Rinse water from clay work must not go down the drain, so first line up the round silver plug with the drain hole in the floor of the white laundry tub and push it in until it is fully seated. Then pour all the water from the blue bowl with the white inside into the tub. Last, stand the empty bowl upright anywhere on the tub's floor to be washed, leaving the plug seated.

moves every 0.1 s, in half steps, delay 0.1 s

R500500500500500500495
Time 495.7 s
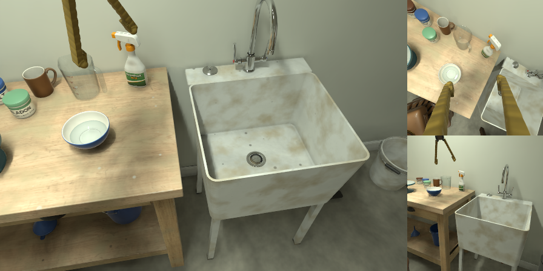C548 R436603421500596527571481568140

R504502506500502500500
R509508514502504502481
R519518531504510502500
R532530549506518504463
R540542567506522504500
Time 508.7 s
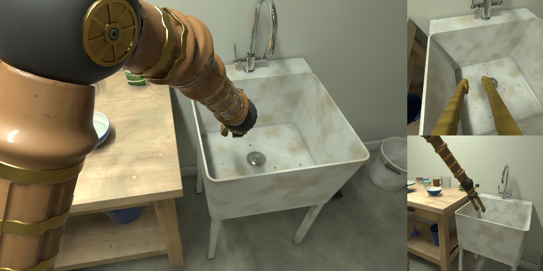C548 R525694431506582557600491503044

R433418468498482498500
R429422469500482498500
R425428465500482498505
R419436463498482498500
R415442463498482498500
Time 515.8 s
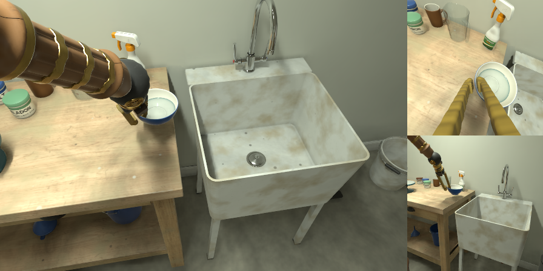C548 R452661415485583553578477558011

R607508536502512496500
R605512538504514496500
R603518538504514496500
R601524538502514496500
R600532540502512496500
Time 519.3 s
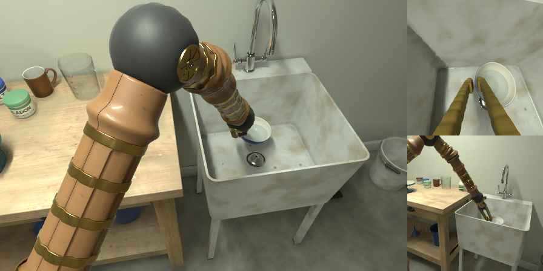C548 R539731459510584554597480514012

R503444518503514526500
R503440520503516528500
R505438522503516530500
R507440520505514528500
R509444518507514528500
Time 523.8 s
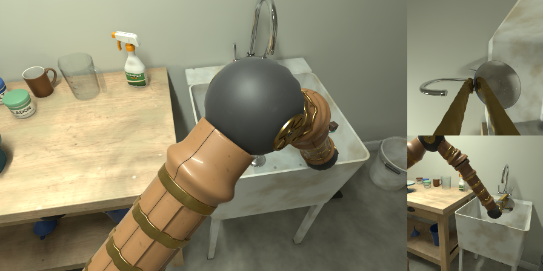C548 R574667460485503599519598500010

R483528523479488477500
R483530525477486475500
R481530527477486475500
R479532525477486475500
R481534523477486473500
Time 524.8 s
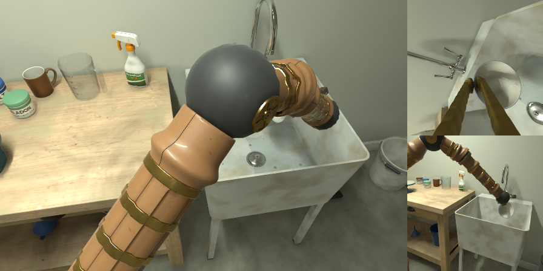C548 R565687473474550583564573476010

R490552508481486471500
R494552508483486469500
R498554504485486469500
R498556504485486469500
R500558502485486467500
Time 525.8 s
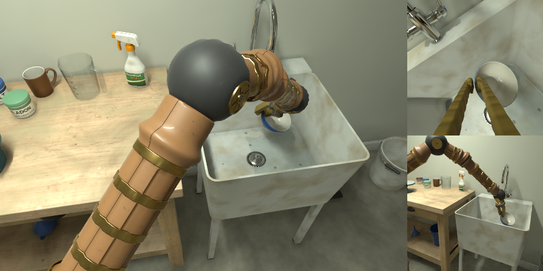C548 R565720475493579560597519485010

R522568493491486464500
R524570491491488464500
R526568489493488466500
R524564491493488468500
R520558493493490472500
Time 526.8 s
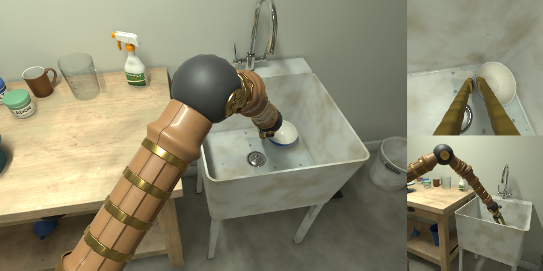C548 R574753472519583552597476504010

R500510498
hold
hold
R500504500500500502530
hold
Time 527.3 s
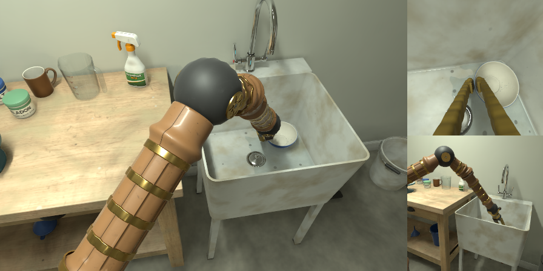C548 R574755472520583552597475504009

hold
hold
R500500500
hold
hold
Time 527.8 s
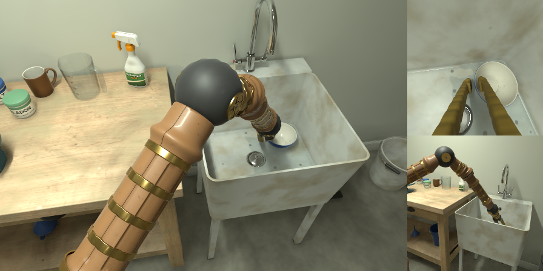C548 R574755472519583552597475504030

hold
R500498500
R498488494
R495476486
R491454474
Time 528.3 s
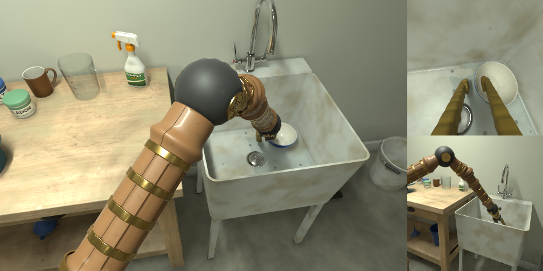C548 R574754471519583552597475504040

R489434464500500500507
R491414462
R493408464498500500514
R495400468
R497396472498500500521
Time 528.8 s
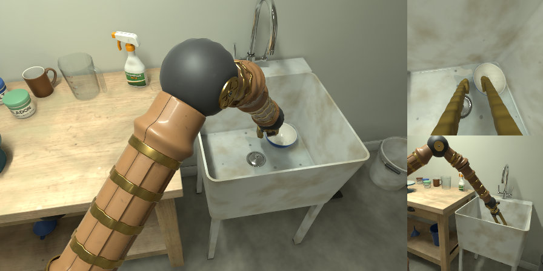C548 R572733463520583553597475503044

R499394474
R499396474498500502512
R499402476
R499414478500500500503
R499438484
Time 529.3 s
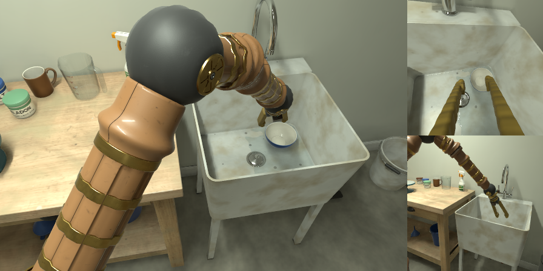C548 R572706456520583552597475503069

R500462490
R500480496
hold
hold
hold
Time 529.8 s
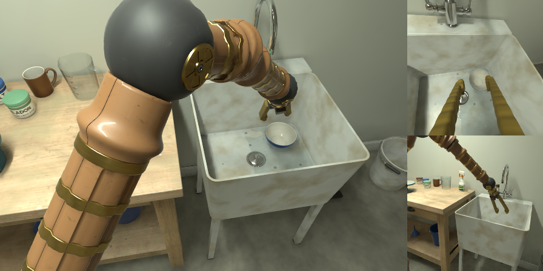C548 R572699454520583552597475503069

hold
hold
hold
hold
hold
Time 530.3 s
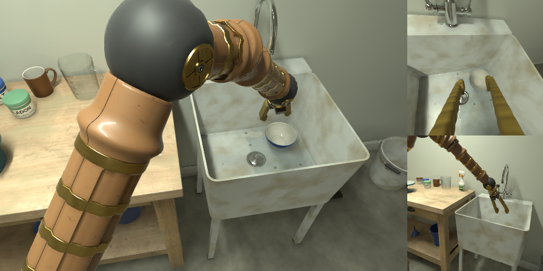C548 R572699454520583552597475503069

hold
hold
hold
hold
hold
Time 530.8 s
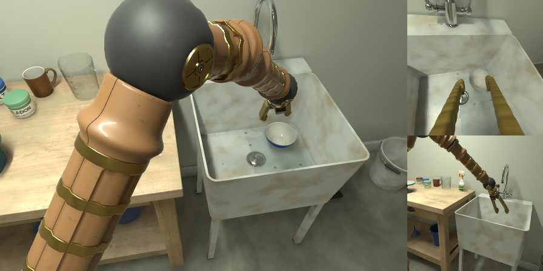C548 R572699454520583552597475503069

hold
hold
hold
hold
hold
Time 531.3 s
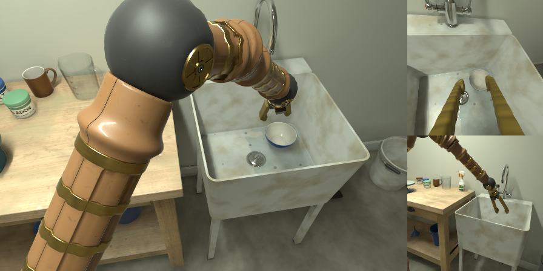C548 R572699454520583552597475503069

done
